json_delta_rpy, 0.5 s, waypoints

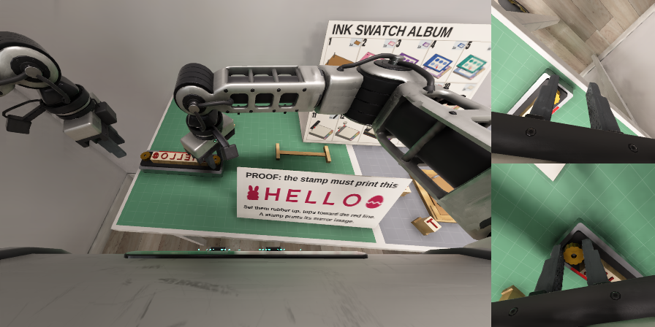R 344 79 47, 0 0 -100, -77 64 0, 24. L 363 328 80, 0 -1 -100, 90 44 0, 36. Base. Head 0 59. Camera 108 0 419, 52 0 -86, 0 -100 0

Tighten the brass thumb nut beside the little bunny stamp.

{"right": {"position": {"x": 0.2, "y": -0.2, "z": 0.0}, "rotation": {"roll": 0.0, "pitch": 0.0, "yaw": -1.1}, "grip": 0.36}, "left": {"position": {"x": -0.1, "y": 0.0, "z": 0.1}}, "base": {"forward": -0.2, "left": 0.0, "turn_left": 0.0}}
